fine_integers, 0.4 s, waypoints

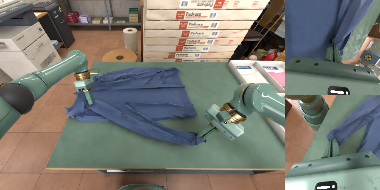R 314 -224 906, -23 46 -86, 78 62 12, 3. L 516 268 856, -52 -15 -84, -85 -6 53, 2. Base. Head 0 50. Camera 154 0 1343, 64 0 -77, 0 -100 0
31436,-22353,90572,-11226,-24341,-4606,344,51615,26758,85607,19494,-17650,-3999,249,0,0,0,-10,8730

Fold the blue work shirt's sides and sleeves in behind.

34435,-23356,92572,-13570,-21957,-5835,232,51524,26754,85577,19501,-17635,-4010,140,-4,-67,1,-12,8730
